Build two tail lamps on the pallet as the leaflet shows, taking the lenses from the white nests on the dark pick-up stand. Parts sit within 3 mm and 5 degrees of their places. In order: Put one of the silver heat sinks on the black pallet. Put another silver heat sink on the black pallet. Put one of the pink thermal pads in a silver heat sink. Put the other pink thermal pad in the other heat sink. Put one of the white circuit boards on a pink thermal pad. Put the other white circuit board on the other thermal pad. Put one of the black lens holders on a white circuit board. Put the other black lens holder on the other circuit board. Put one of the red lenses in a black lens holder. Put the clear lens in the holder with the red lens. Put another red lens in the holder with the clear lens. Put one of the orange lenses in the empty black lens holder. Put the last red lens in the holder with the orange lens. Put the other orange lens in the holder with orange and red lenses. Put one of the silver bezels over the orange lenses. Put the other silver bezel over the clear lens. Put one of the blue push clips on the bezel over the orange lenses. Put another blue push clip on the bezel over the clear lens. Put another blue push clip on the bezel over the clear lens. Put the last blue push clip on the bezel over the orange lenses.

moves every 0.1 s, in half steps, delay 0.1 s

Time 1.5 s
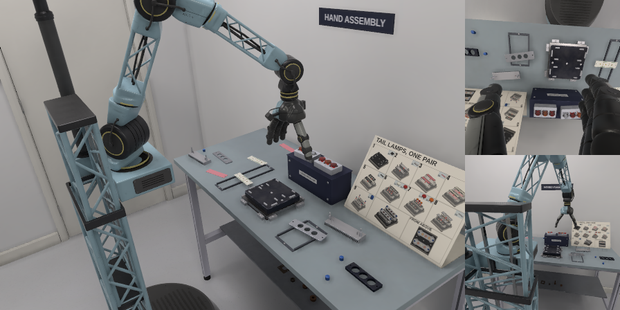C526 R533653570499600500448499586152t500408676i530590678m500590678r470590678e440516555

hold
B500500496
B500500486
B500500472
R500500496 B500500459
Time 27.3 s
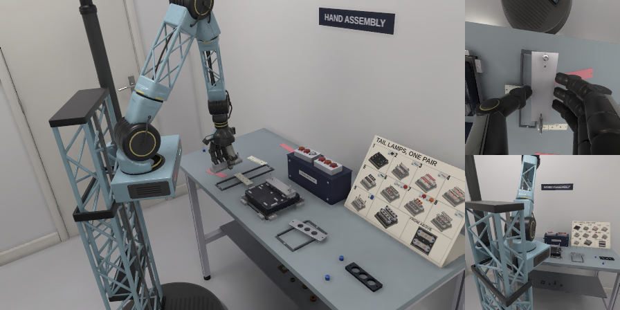C526 R469704643500600500440500580038t500469675i530531678m500530678r470530678e460525603

R533496448500464500500
R533498448500462500500
R531496450498462500500
R531496450498462500500
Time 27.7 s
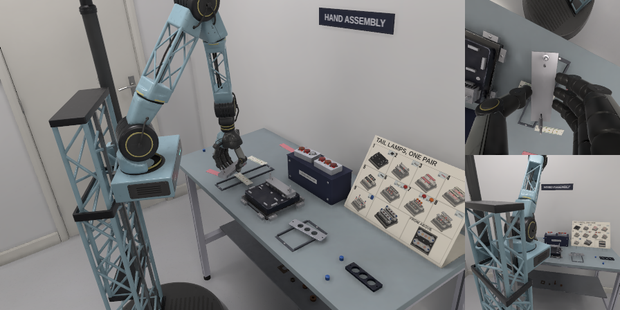C526 R476703632500600500419500559038t500469675i530531678m500530678r470530678e466525592

R531496448500462500500
R531498446500462500500
R533496448500462498500
R533496450500462498500
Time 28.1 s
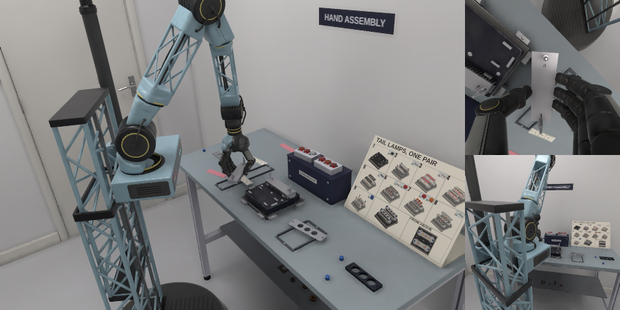C526 R483702621499600500406500534038t500469675i530531678m500530678r470530678e470526579

R531496448500464500500
R531496448498464500500
R531496448498462500500
R531496450500462500500
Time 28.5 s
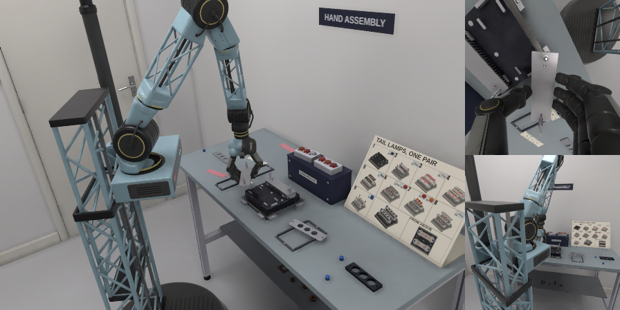C526 R490702610500600500400500506038t500469675i530531678m500530678r470530678e473527565

R533498448500462500500
R533498448500462500500
R531496448500462500500
R531496450500464498500
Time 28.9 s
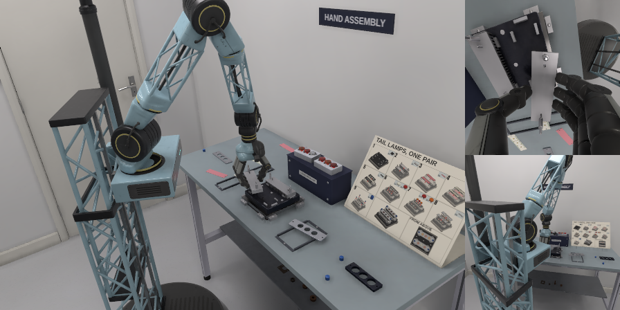C526 R497701599499600500403499477038t500469675i530531678m500530678r470530678e474529551

R526502453498468498500
R522512463498472500500
R517520475500480500500
R511522485500488500500
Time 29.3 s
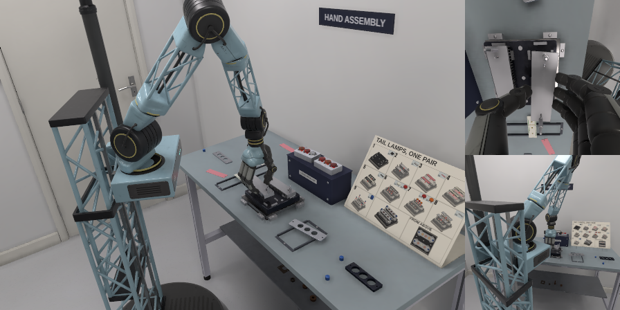C526 R502702590500600500411500455038t500469675i530531678m500530678r470530678e475532539

R504520492
R500514498
R500506500
Ri500489497m500490497
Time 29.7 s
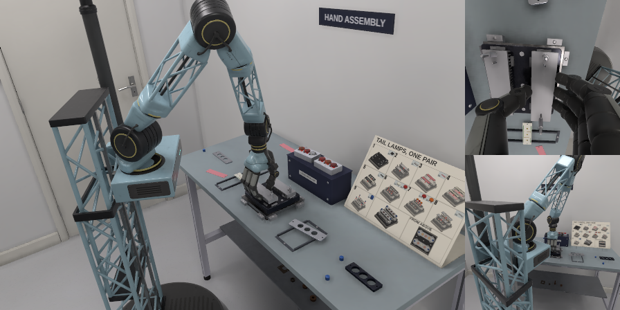C526 R505707587500600500414500448038t500469675i530531678m500530678r470530678e479535538

hold
hold
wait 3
R500500502
R500502504
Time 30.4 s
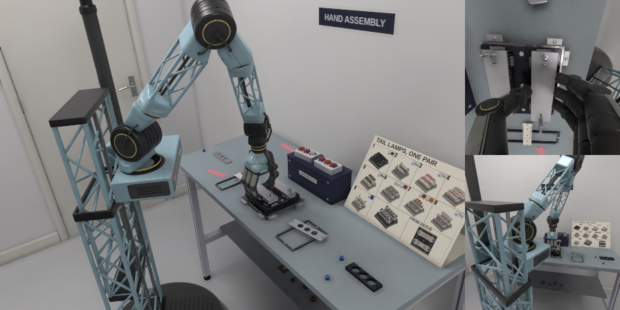C526 R505707587500600500414500449038t500468675i530530678m500530678r470530678e479535539

R500506502
R500510500
R500510500
R500506500
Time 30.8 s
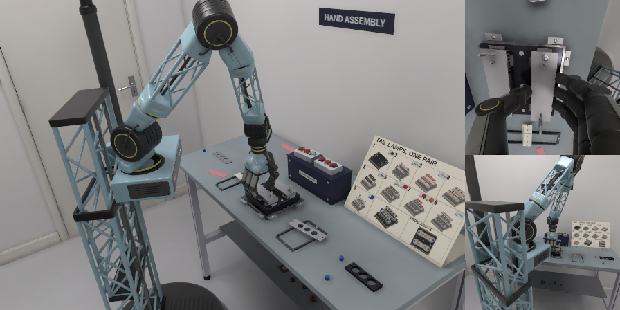C526 R505708588500600500414500449038t500468675i530530678m500530678r470530678e480536540

R500506500
R500506500
R500506500
hold
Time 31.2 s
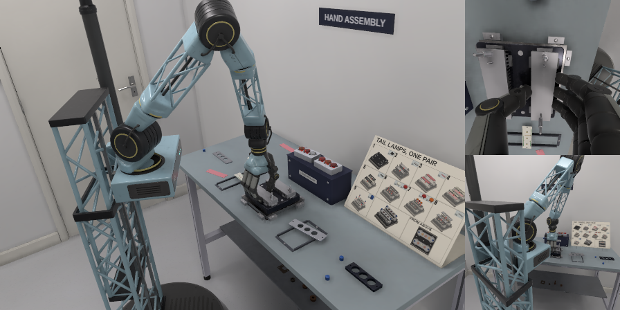C526 R505710588500600499414500448038t500468675i530530677m500530678r470530678e482537541

hold
Rt500513496i500492498m500493498r500492498
Rt500505499i500497500m500497500r500497500
R500502500t500499500i500501500m500501500r500501500
hold
Ri500501500m500501500r500501500
Rt500499500i500501500m500501500r500501500
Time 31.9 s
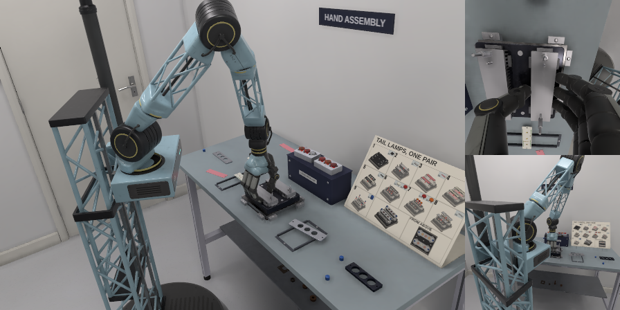C526 R505710588500600500414500449042t500466676i530532678m500531678r470531678e482537540

Rt500497500i500503500m500503500r500503500
Ri500503500m500504500r500504500
Ri500503500
Rt500498500m500503500r500503500
Ri500502500
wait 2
R500496498r500501501
R500488498
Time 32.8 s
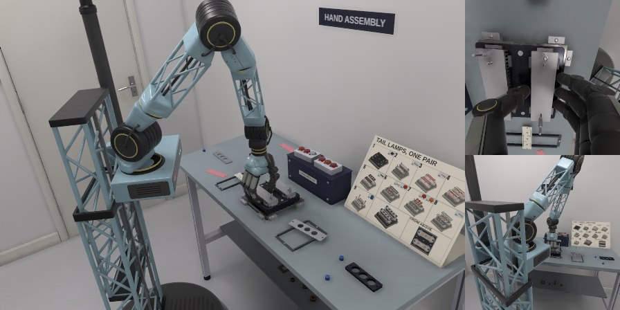C526 R505710588500600500414500449048t500463675i530535678m500535677r470535677e482537541

R498468500i500499500m500499500
R498450500r500499500
R500438500
R500436500m500500501
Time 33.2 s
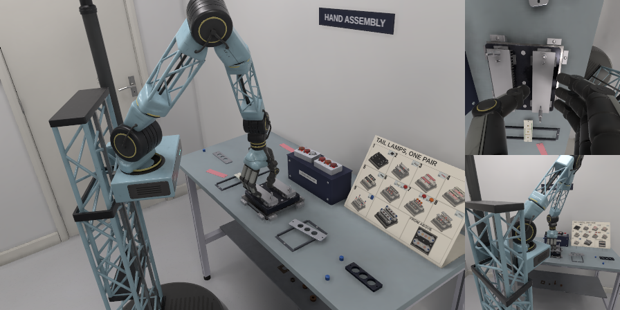C526 R504702588500600500414500449048t500463675i530535677m500535677r470535678e476533538

R500450500i500500501
R500468500
R502486502
R500496500
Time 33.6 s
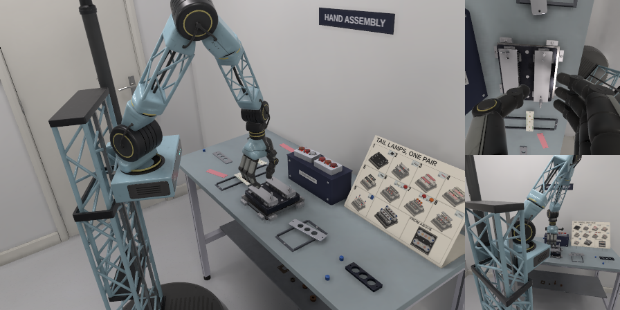C526 R505693588500600500414500449048t500463675i530535678m500535678r470535678e467527535

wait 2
Rt500500501
Rt500509503i500497503m500496503r500496503
Rt500536503i500493507m500493507r500491508
Rt500560495i500488510m500488510r500485510
